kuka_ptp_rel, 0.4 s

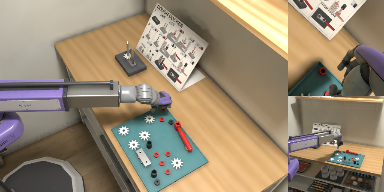R joints 40 86 178 24 -56 -42, 664 -420 78, 0 0 -100, 99 -11 0, 16, tips 17 23 104, 17 73 105, 6 36 87, -8 31 78, -18 33 70. Torso joints 708. Base. Camera 29 -940 1172, 45 44 -78, 70 -71 0

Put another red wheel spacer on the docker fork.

PTP_REL {A1 2.17, A2 -2.49, A3 12.7, A4 1.74, A5 1.03, A6 -4.17}
GRIP(16.2)
